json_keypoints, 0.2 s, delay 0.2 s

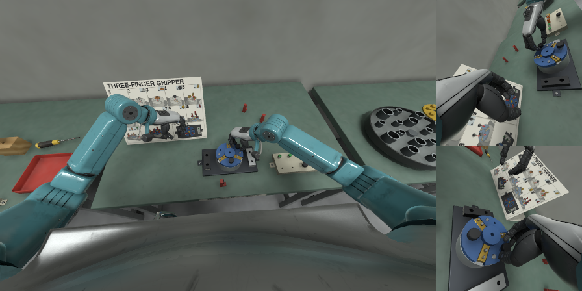R 427 -117 103, 0 -2 -100, 72 70 -1, 23, tips 14 27 124, 24 67 125, 6 65 124. L 466 139 171, 0 0 -100, -64 76 0, 30, tips 15 -24 124, 24 -70 125, 6 -69 125. Base. Camera 96 -5 651, 53 -4 -85, -8 -100 0
{"right": {"points": [426.4, -115.4, 222.8, 411.0, -132.5, 103.1, 442.3, -102.2, 102.7], "thumb": [14.3, 27.5, 124.3], "index": [23.5, 66.9, 125.3], "middle": [5.5, 64.9, 124.2]}, "left": {"points": [465.4, 139.4, 291.4, 449.6, 158.2, 171.3, 482.0, 119.8, 171.6], "thumb": [15.3, -24.1, 124.4], "index": [23.9, -69.5, 125.3], "middle": [6.4, -69.2, 125.0]}, "base": [0.0, 0.0, 0.000]}

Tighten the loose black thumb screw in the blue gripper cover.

{"right": {"points": [427.9, -117.1, 222.8, 430.2, -141.3, 103.1, 426.1, -96.0, 102.5], "thumb": [15.4, 26.5, 124.3], "index": [23.5, 67.1, 125.3], "middle": [6.5, 67.0, 125.2]}, "left": {"points": [465.6, 139.3, 291.4, 449.7, 158.1, 171.3, 482.1, 119.7, 171.5], "thumb": [15.3, -23.8, 124.4], "index": [23.9, -69.8, 125.3], "middle": [6.4, -69.7, 125.2]}}
